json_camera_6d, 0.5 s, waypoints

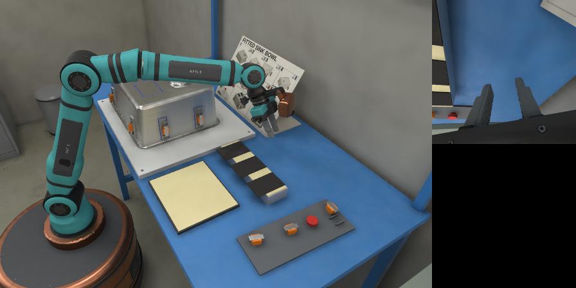R 210 -46 1187, 40 84 36, 53 -53 66, 34. Base. Camera 794, 0 -78 -63
{"arm": {"position": [0.210, -0.046, 1.187], "rotation": [-0.745, 0.074, 0.662, 0.532, -0.533, 0.658], "gripper": 0.034}, "base": [0.000, 0.000, 0.000]}

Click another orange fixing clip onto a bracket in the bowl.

{"arm": {"position": [0.311, 0.079, 1.048], "rotation": [-0.382, 0.257, 0.887, 0.809, -0.371, 0.456], "gripper": 0.034}, "base": [0.000, 0.000, 0.000]}
